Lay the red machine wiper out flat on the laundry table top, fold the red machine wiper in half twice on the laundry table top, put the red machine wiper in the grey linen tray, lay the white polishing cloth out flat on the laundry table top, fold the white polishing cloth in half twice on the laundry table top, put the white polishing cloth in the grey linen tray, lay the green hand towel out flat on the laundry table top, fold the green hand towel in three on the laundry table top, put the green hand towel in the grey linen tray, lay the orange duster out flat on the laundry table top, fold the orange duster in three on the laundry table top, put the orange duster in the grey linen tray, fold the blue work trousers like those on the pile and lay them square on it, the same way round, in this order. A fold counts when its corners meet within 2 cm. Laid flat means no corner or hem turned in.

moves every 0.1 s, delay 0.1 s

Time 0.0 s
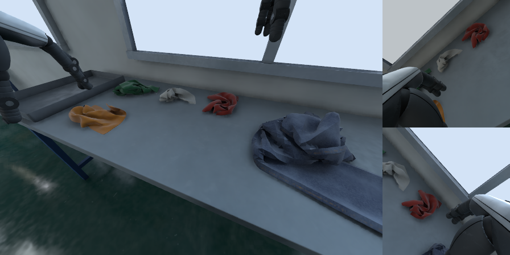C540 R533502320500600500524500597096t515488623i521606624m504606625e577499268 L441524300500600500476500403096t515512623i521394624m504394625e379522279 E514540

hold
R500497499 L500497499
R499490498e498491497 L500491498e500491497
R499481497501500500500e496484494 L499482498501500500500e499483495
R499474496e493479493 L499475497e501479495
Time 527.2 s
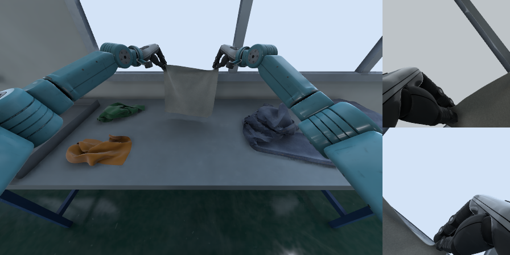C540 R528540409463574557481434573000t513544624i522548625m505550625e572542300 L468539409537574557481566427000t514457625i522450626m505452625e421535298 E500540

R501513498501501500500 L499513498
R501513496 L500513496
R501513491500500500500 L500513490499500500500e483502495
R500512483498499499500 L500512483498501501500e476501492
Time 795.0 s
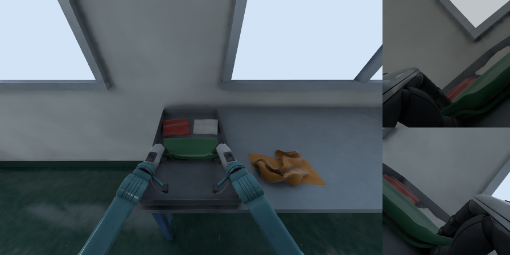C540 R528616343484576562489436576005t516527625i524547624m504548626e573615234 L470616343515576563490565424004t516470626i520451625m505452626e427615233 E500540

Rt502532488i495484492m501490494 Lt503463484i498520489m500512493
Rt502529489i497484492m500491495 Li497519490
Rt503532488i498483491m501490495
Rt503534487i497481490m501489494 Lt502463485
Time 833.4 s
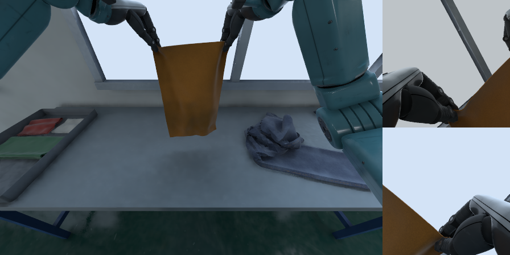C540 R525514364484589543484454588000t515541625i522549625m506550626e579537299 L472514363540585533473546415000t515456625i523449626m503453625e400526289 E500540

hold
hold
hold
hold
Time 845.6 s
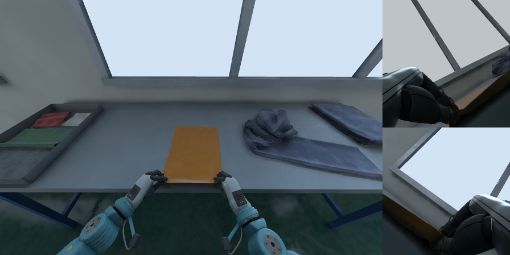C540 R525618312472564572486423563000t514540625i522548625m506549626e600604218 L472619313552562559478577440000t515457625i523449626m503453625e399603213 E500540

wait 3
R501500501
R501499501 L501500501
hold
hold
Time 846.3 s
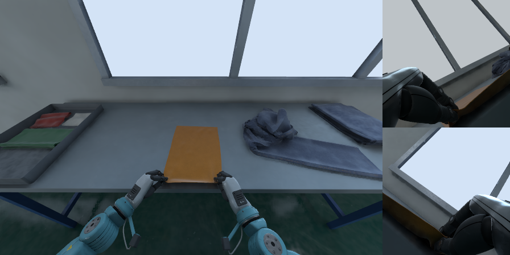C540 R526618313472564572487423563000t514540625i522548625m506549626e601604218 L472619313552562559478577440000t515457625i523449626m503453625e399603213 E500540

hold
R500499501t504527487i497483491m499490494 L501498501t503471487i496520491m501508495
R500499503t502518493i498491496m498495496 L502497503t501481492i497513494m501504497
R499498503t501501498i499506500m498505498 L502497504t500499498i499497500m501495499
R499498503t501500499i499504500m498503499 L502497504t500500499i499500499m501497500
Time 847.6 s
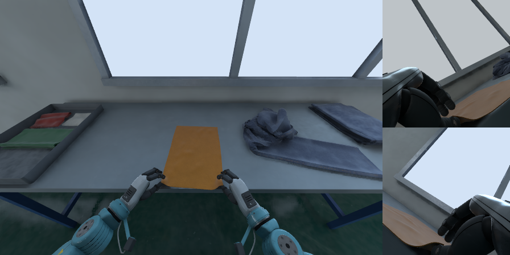C540 R529616308460563566483424562019t515530624i521564625m504564625e611596217 L470616310553562558478576439015t515469624i521438625m504438625e394599211 E500540

R501487500492490500500t500493500i500506500m500507500 L500487498494505502500t500507500i500493500m500493500
R500487502492491500500t500494500i500506500m500506500 L501488500493505503500t500507500i500493500m500493500e467471535
R496491510492492498500 L505492510492504504500e474473549
R492495520491494496500 L510496522491502506500
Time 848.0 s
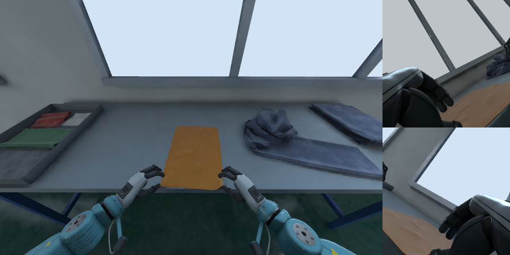C540 R529611308451570553474431567033t515523624i521571625m504571625e620586230 L470611309554569549470570435032t515477624i521430625m504429625e381588227 E500540

R491498527490496495500 L512498528491501507500
R492498527490496494500 L512497528491502507500
R491498525490495494500 L512497528491502507500
R491498524490496495500 L512497527491502506500
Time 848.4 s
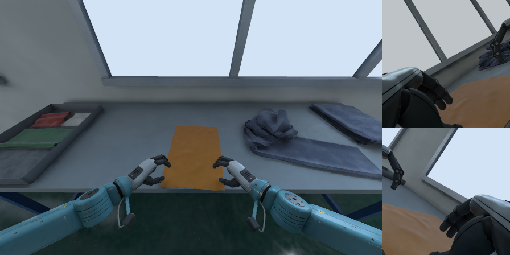C540 R526611317454578541465441573036t515521624i521572625m504573625e621582245 L474611318548578539464559428036t515479624i521428625m504427625e380583244 E500540

R494498515493497497500 L509497517494502504500
R498498505
hold
hold
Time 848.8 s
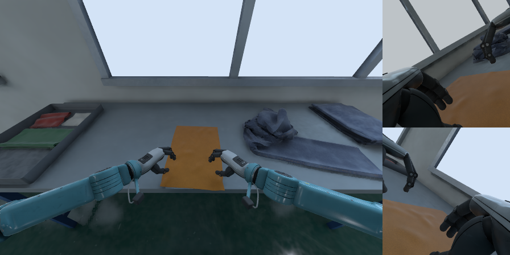C540 R524610323456584531459450577036t515521624i521573625m504573625e619577256 L478610325544584531459550424036t515479624i521428625m504427625e382579257 E500540

hold
R501500517 L502501518
R502500534 L504502536
R503502544 L504503546
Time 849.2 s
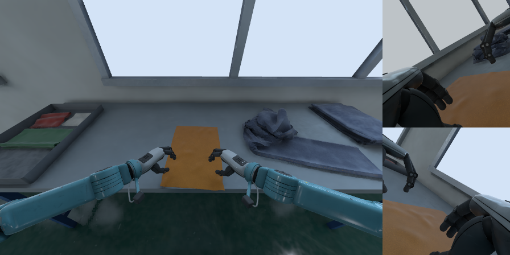C540 R524610328456584532459450576036t515521624i521573625m504573625e618576260 L478610330544584531459550424036t515479624i521428625m504427625e385579262 E500540

R504502543e490490525 L503502545
R504502542 L503501543500499500500
R504503542499501500500 L504502543499499500500
R503503543 L505503544e520484531
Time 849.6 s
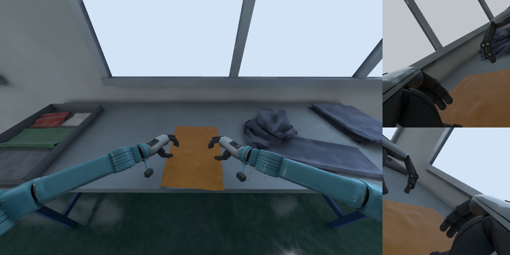C540 R525611343456584531459450577036t515521624i521573625m504573625e615573268 L480611347544584531459550423036t515479624i521428625m504427625e390577270 E500540

R503502541 L504503542e520483529
R503509527 L502510526e515495516
R502517510 L500518509e509507503
R501516500 L500516500e505510498
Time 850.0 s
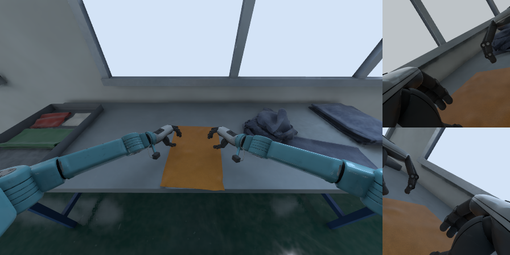C540 R526614359456585530460451577036t515521624i521573625m504573625e608570277 L481615362544584530459549423036t515479624i521428625m504427625e399573280 E500540

R500509500 L500509499e503506498
R497504504 L497504501e500501499
R493502509 L492503502e497498499
R491501512 L489503503e496496500
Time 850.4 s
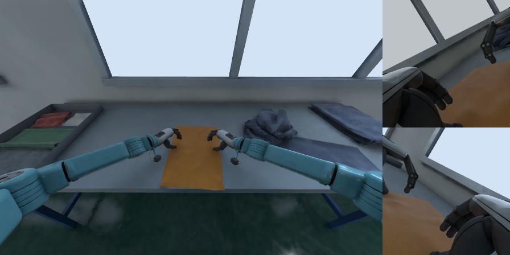C540 R526618360456584531460451577036t515522624i521573625m504573625e607572277 L481618363544584531459549423035t516477624i521428625m504427625e399574281 E500540

R491501512 L490502503t499503500e496496500
R494500507 L493502502t499504501e498497500
R498498503t500498500 L497500501t499505501e498498500
R500489500 L498491500t498505501e496493501
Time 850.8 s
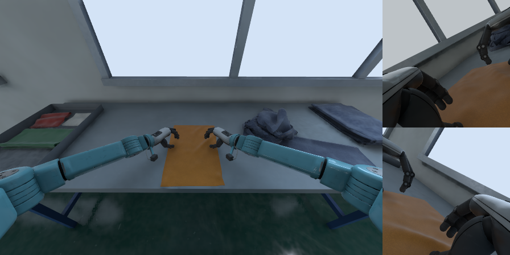C540 R523618364456585531460451577035t515522624i521573625m504573625e603571281 L478618364544584531459549423034t516476624i521428625m504427625e398573280 E500540

R500480497t500499500 L499482498t498505500e493490500
R499482482 L499482483t499502500e487498490
R499492465 L500492466t500499500e482510478
R499498456 L500498457t501498500e482516473
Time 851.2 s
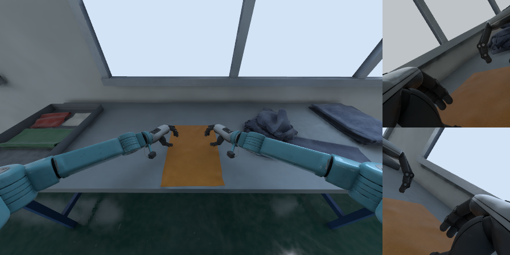C540 R523612359456585531460451577037t515521624i521573625m504573625e608571277 L477613359544585531459549423039t514481625i521428625m504427625e392572276 E500540

R499499456t500501500 L501497456e483514472
R499499457 L500497456e484511473
R500498457 L500497455t500499500e485509473
R500498456 L500498455
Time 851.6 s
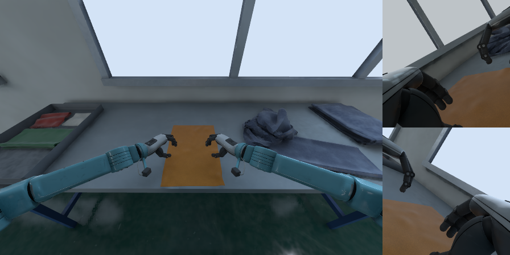C540 R522611340456584531460451577036t515521624i521573625m504573625e614576266 L477611340544584531460549423037t515480625i521428625m504427625e385577264 E500540

R500498459 L501498459
R500498474 L501499475
L501500491
R500501500
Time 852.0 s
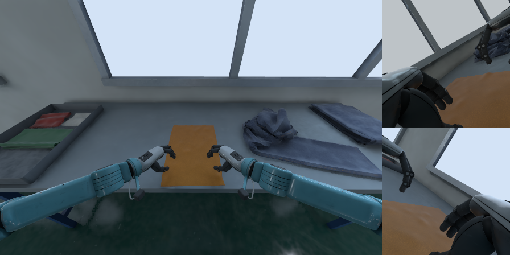C540 R523610327456584531460451577036t515521624i521573625m504573625e618577259 L477610327544584531460549423037t515479625i521428625m504427625e383579258 E500540

L500500500
hold
hold
hold
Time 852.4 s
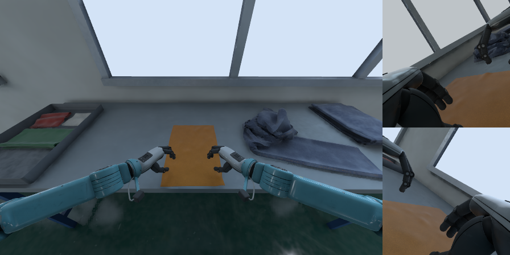C540 R523610327456584531460451577036t515521624i521573625m504573625e618577259 L477610326544584531459549423037t515479625i521428625m504427625e382579258 E500540

hold
hold
R500501499
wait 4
R500501500 L500501500
R502506500 L500506500
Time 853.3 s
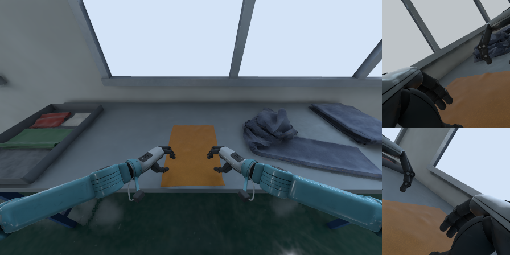C540 R523610327456584531460451577036t515521624i521573625m504573625e618577259 L477610327544584531459549423037t515479625i521428625m504427625e382579258 E500540

R503512501 L500512499
R503516501 L501516498
R503516500500499500500 L501516499499500501500
R502512500 L501512499
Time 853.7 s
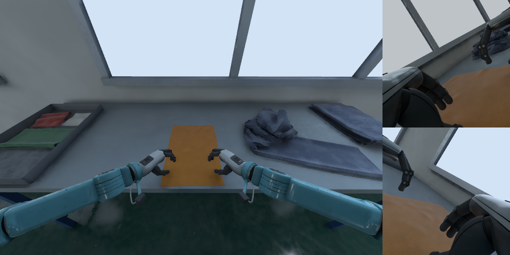C540 R524616327456585530459451577036t515521624i521573625m504573625e617579257 L477616326544585530459549423037t515479625i521428625m504427625e384582256 E500540

R501507499 L500508498
R499503492e502500497 L499504492
R499502484t500499500 L499502486500500500500
R499502479t500497501 L499502482t500503500
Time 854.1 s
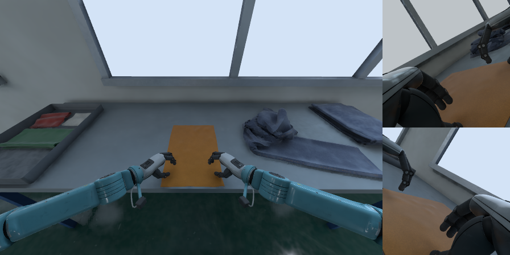C540 R524618324456584530459451577034t515524624i521573625m504573625e618580255 L477618323543585530459548423033t515476624i521428625m504427625e383583254 E500540

R499501479 L499502482t499504500
R499501487t499495501 L499502488t499505500
R500500495t499492501i500503500m500503500 L500500495501500499500t499508501i500498500m500498500
R502496497504500503500t499492500 L499496497504500497500t499509501i500497500
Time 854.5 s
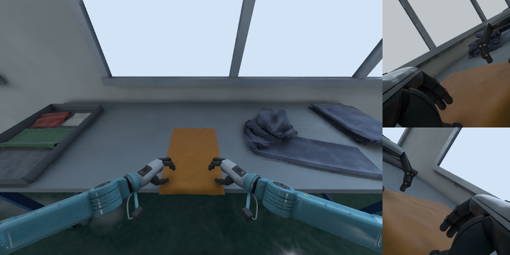C540 R523618318456584531459451577034t515523624i521573625m504573625e619581252 L477618318544585530459549423034t515476624i521428625m504427625e382583251 E500540

R502490496508500506500t499491500i500502500m500502500 L497491496508500494500t500509501m500498500
R502486495511500507500t500491500i500503500m500503500 L496487495510500492500t500510500i500496500m500496500
R502486494511500508500t500497500 L497486493511500492500t500503500i500498500m500498500
R503492483512502508500t501497500i500506500m500506500e496517460 L498491482512499493500t500503500i500494500m500494500e505516460
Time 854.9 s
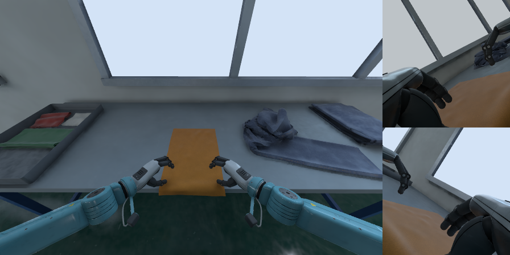C540 R524612316448575541464437569049t515513624i521577625m504577625e620584242 L476613316552575541465562430049t515487625i521423625m504423625e382587241 E500540

R503496470512503507500t501502500i500501500m500502500e492520446 L498496470513497493500t500498500i500499500m500499500e513523442
R502498468511504506500t500496500i500506500m500506500e488519445 L498499469511496494500t500503500i500494500m500494500e519523438
R502500477508503504500t500495500i500506500m500506500 L498500477508497496500t500504500i500494500m500494500
R500500484506502503500 L499500484506498497500
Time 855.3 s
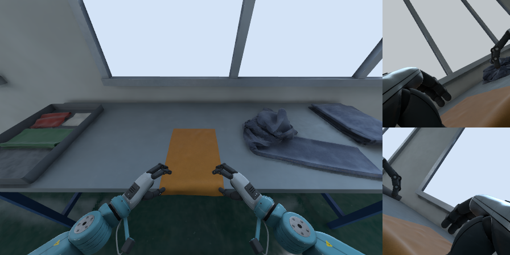C540 R525611306444563554473425560058t515510625i521583625m504584625e616592222 L475611306556563554473575440057t515489625i521417626m504417625e388595218 E500540

R500500486505502503500 L499500486505498497500
R496496486507501504500 L500499485505498497500
R499499486506502503500t500499500i500501500 L500500485505498498500t500502500i500498500m500498500
R504513489504503501500t500497500i500503500m500502500 L499508489506497498500t500503500i500497500m500497500
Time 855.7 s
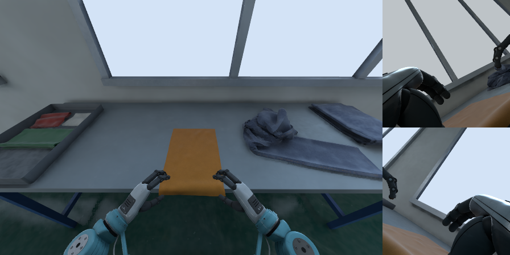C540 R524610301442556559477419555062t515508624i521586625m504586625e605598207 L475611301556558559477580444062t515491625i521415625m504415625e396599205 E500540

R504522493505504500500t500499500i500501500m500501500 L498519494506497498500i500499500m500499500
R501525496507504502500t500496500i500504500m500505500 L499525497506497498500t501505500i500496500m500496500
R500524498507503502500e451504491 L499525498506497498500
R500516498505502502500t500497500e476502498 L500517499505497498500t500503500
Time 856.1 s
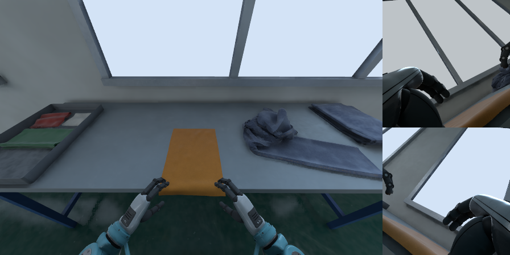C540 R526620298445549567482414548070t515505625i521590625m504590625e567605186 L475619298555550567482586452071t515496625i521410626m504410625e425604188 E500540

hold
L500501500
R499500501
hold
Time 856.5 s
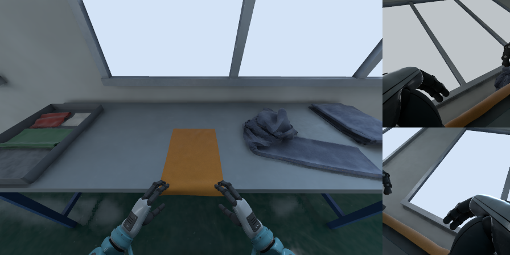C540 R526621298445548569483413547072t515503625i521590625m504591625e565605186 L474621298555548569483587453073t515497625i521409626m504409625e429605187 E500540

R499500504 L500500504
R498499512e511506512 L501499513e488505514
R497499518t500501500i500498500e516508518 L501499518t500498500i500502500m500502500
R498500517t500505500i500495500m500498500e514507517 L500501516t500497500
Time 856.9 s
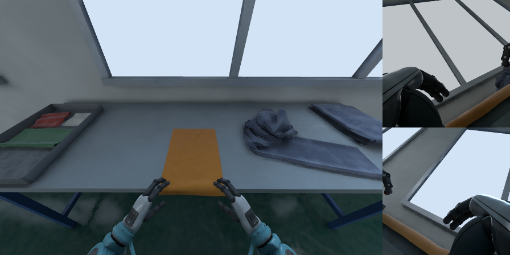C540 R525621302445548569483413547072t515504625i521590625m504591625e569607191 L475621302555548569483587453073t515497625i521410626m504410625e426607192 E500540

R500501513t500503500i500497500m500496500e510505513 L500502512t500501500i500501500m500501500
R501501510t500505500i500496500m500497500e509504511 L500501510500500501500t500497500i500503500m500503500
R501500508t500500499i500498500m500499500e508503508 L499500509t500494500i500505500
R500498504t500504500i500496500m500495500e509501504 L499498504t500501500i500501500m500501500
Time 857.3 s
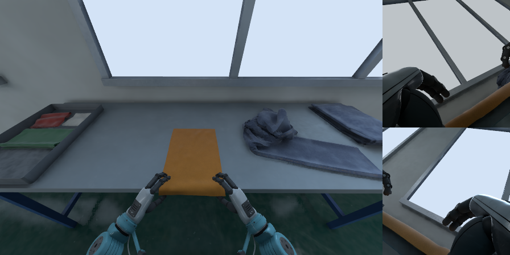C540 R525621307445548569483413547063t515508624i521585625m504588625e573609196 L474621307554548569482587453066t515494625i521414625m504413625e424609196 E500540

R500494500t500505500i500494500m500490500e509498501 L499494499t500498500i500504500m500505500
R501492497m500495500e508497498 L499492497t500493500i500505500
R501492497t500508500i500492500m500494500 L499492497t500490500i500509500m500509500
R501493498t500510500i500495500m500495500 L499493498t500490500i500511500m500512500
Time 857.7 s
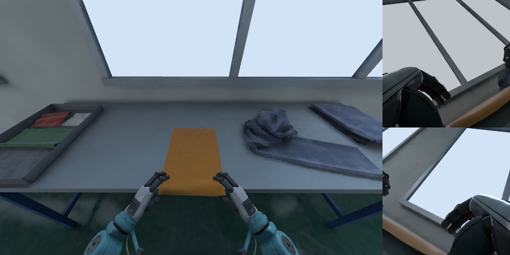C540 R525619306445548569483413547053t515513624i521580625m504581625e576608196 L474619307554548569482587453057t515490625i521418626m504417625e423608196 E500540

R501494498t500511500i500492500m500491500 L499494498t500490500i500512500m500512500
Rt500510500i500495500m500489500 L499498499t500490500i500507500
R501501499t500510500i500493500m500488500 L499501499t500490500i500506500m500505500
R501503499t500503500m500494500 L499503499t500490500i500506500m500505500
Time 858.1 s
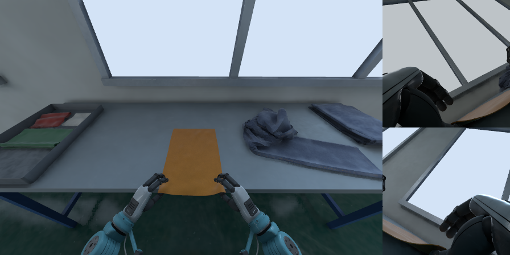C540 R526617306445548569483413547030t515525624i521571625m504570626e578607195 L474617306554548569483587453032t515477625i521430626m504430625e421607196 E500540

R501504498t500505500i500492500m500494500 L499504499i500507500m500509500
R501503498t500504500i500490500m500494500 L499504499t500494499i500506500m500506500
R501503499i500495500 L499503499t499493499i500506500m500506500
R501504499t500505500i500495500m500494500 L499503499i500506500m500506500
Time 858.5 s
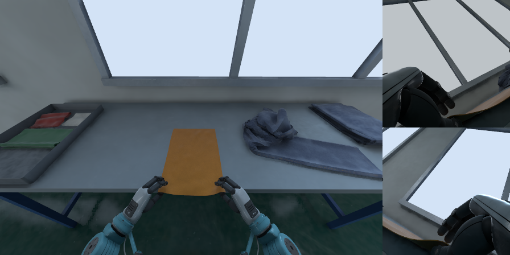C540 R526619305445548569483413547014t515531625i521561625m504560626e576607194 L473619305554548569483587453015t516469625i521439626m504439626e422607195 E500540

R501503499t500505500i500495500m500494500 L500503500t499495500i500506500m500506500
Rt500504500m500494500 Lt499495500i500507500m500506500
Rt500505500i500494500m500494500 Lt499495500i500507500m500506500
Rt500505500i500495500m500494500 L500500501t499494499i500507499m500506499
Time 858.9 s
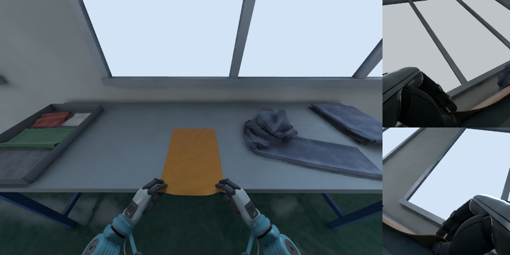C540 R526619305445548569483413547002t516537625i521555626m504553626e576607194 L473620305554548569483587453004t516465625i521446626m504446626e423607194 E500540

R500499502498499499500t500505500i500494500m500494500 L500498502498502500500t499492499i500507498m500506499
R500494505492496498500t499506500i500494499m500495499 L501493506493505501500t499492499m500505500
R499489507488493498500t500508499i500493498 L501487508488507502500t499491499
R499487508486492498500t500513496i499492497m501494497 L501486508486508503500t500491498i499504499m500501499
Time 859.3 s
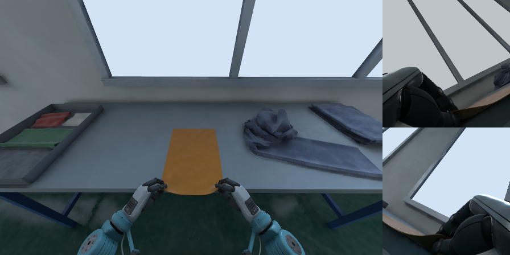C540 R526618306444554563480417552000t515538626i522552626m503550627e583606197 L473618306557553563480583448000t516463626i522450626m504451626e415606198 E500540

R500486507486492498500t502524491i498485494m501490495 L500487507486508503500t501481493i498512495m500506496
R501487507486492497500t503533484i497479490m502486492 L499488507486508503500t502471487i497519491m501509494
R503491506487494497500 L497491506487506502500t503467484i498521490m501511494
Rt502532485m502490494 L497496504492503502500t503468485
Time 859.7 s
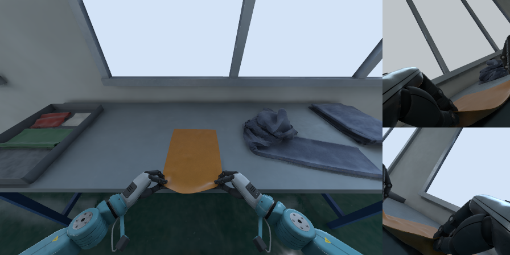C540 R526613308440568542470432566000t516541625i522550625m503547625e619588229 L473613308560568542469568434000t516461625i522451625m506451625e381588228 E500540

R501499500498499499500t503531485i497480490 Li497520490
hold
hold
hold
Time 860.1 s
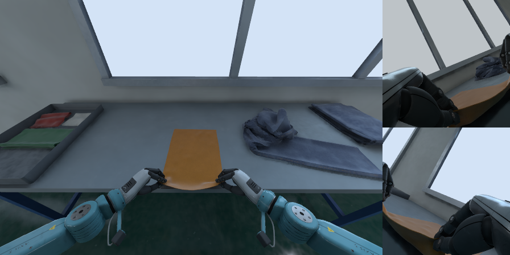C540 R526613308440569541469433567000t517541625i522550626m507548626e621586231 L473613309560569540468566432000t517461625i522452625m507451626e379586231 E500540

R500500500
R500500500499500500500
R499496504494498500500 L501496504495502500500
R499492509487497498500 L501492509487503501500
R502490513483496497500 L500491513482504503500
